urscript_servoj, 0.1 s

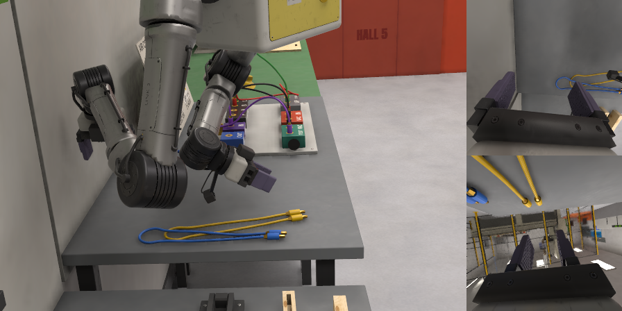R joints 40 -7 -121 92 92 -97 69, 25 10 100, -57 -62 -54, 74 -67 -1, 42. L joints -11 23 -10 134 30 -104 -32, 307 223 188, 13 -20 -97, -86 -51 -1, 94. Torso joints 546. Base. Camera -772 1081 665, 60 -72 -35, -78 -62 -6
servoj([0.6929, -0.1211, -2.1135, 1.6065, 1.6006, -1.7014, 1.1970]) # right
rq_move(141) # right
servoj([-0.1911, 0.4083, -0.1720, 2.3346, 0.5316, -1.8154, -0.5510]) # left
rq_move(0) # left
set_torso([0.546])
set_base([0.000, 0.000, 0.0000])

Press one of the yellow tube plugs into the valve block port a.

servoj([0.6278, -0.1398, -2.1215, 1.4875, 1.5436, -1.6959, 1.1226]) # right
servoj([-0.1902, 0.4078, -0.1714, 2.3356, 0.5326, -1.8160, -0.5508]) # left
set_base([0.000, 0.000, 0.0002])
